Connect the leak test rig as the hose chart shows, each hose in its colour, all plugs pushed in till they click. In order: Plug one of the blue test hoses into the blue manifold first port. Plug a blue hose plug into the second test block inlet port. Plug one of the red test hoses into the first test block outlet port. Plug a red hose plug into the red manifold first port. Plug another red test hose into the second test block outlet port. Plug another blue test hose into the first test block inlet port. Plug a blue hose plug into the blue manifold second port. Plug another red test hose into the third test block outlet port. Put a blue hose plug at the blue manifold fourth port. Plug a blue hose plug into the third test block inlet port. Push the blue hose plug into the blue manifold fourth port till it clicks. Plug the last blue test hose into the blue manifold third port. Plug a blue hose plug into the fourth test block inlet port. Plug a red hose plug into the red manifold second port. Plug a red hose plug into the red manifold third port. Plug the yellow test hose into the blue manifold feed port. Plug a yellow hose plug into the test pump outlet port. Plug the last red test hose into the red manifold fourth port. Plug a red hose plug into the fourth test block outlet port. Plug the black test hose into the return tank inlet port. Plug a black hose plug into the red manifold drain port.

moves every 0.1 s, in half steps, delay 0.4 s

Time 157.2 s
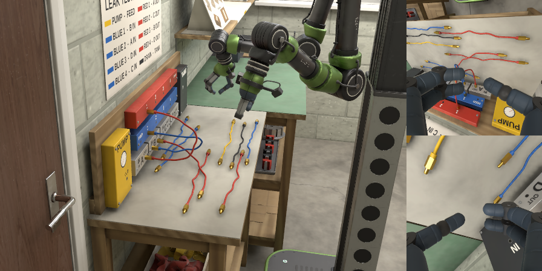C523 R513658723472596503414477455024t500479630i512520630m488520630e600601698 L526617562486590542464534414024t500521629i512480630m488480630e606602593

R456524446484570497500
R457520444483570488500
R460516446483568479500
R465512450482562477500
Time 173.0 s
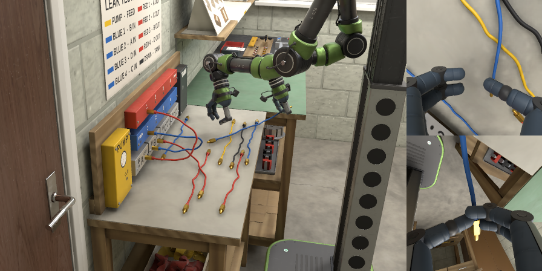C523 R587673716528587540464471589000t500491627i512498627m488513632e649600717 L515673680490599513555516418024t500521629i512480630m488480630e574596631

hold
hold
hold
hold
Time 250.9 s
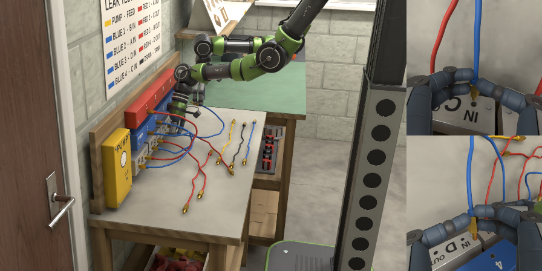C523 R496658690489586451482450415005t500487628i512508629m488510630e586595709 L474677659490597523472520406003t500511627i512492631m488489632e558590626

L490498502499500502500
Lt500492496i500509494m500510494
Lt500491495i500510493m500511494
Lt500490494i500511492m500512493
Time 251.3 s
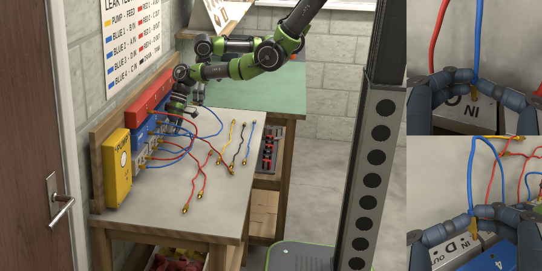C523 R497658690489586451482450415005t500487628i512508629m488510630e586595709 L472677660488596525471520406003t500511627i512492632m488489631e556590626

hold
hold
L493496501
L488496503
L483496504
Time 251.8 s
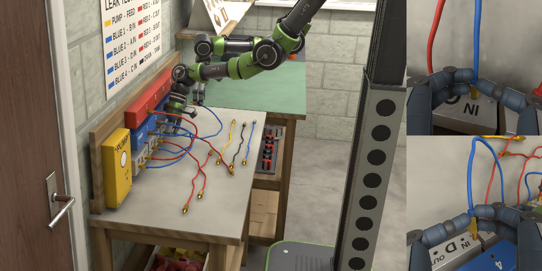C523 R497658690489586451482450415005t500487628i512508629m488510630e586595709 L471677660488596524471520406003t500510626i512492632m488489631e555589627

L482494505
L481494505
R500500500 L481494505
L483494504
hold
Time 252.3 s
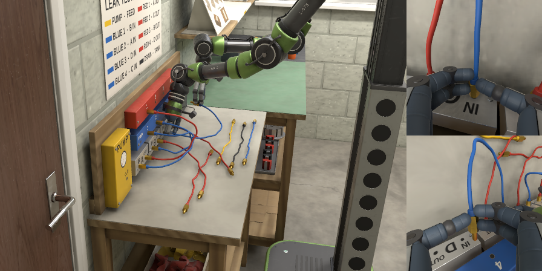C523 R497658690489586451482450415005t500487628i512508629m488510630e586595709 L470677660488596524471520406003t500510626i512492631m488489631e553588628

hold
Rt500510494i500496499m500487488
hold
hold
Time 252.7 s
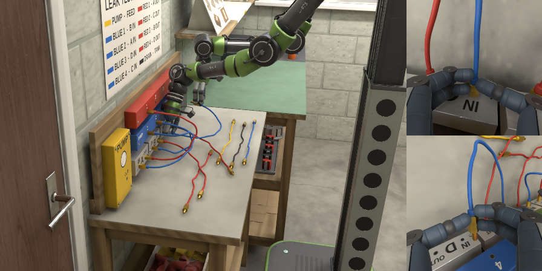C523 R497658690489586451482450415005t500487628i512508629m488510630e585595709 L469677660488596524471520406003t500510626i512492631m488489631e551586628

hold
L495494502
L502496501i500511493
L504496500t500495497i500506495m500507495
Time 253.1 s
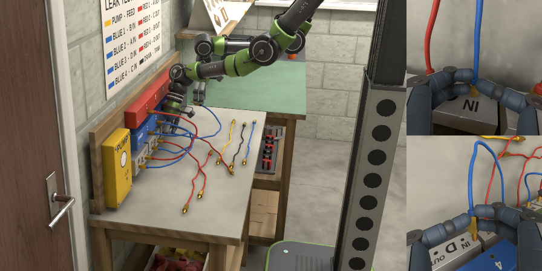C523 R497658690489586451482450415005t500488628i512508630m488511630e585595709 L469677660488596524471520406003t500510626i512492631m488489631e551586629

Lt500504501i500496498m500498498
Lt500510503i500490499m500492499
Lt500511504i500489500m500491500
Lt500510503i500491500
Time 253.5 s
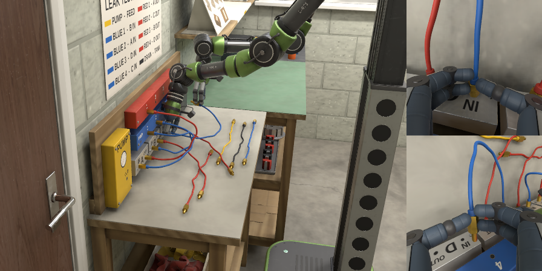C523 R497658690489586451482450416005t500488628i512508630m488511630e585595709 L469677660488596524471520406003t500510626i512492631m488489631e552587628

Lt500504501i500496500
Lt500501500i500499500m500499500
Lt500499500
L506492496
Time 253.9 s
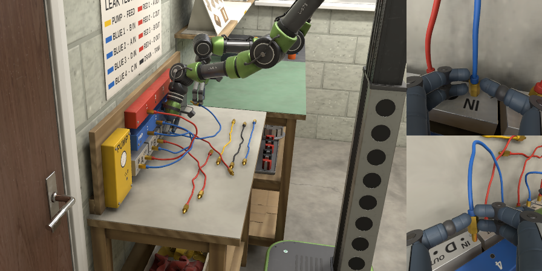C523 R496658690489586451482450416005t500488628i512508630m488511630e586595709 L469677660487596524471520406017t500518628i512484630m488483630e553587628

L514484493
L530470487500498500500
L547462481
R497498497503498499500 L569460471501494498500
R491500492505498498500 L590466463501488498500
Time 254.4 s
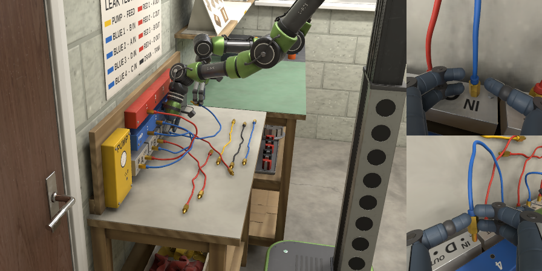C523 R497658690489586451482450415005t500488628i512508630m488511630e586595709 L469677660487596524471520406024t500521629i512480631m488480631e553588628

R476500485511498494500 L611480455499478497500
R462500477515498491500 L626494450500470496500
R448498473517496490500 L633504445501460494500
R442500473520496489500 L633510440501450494500
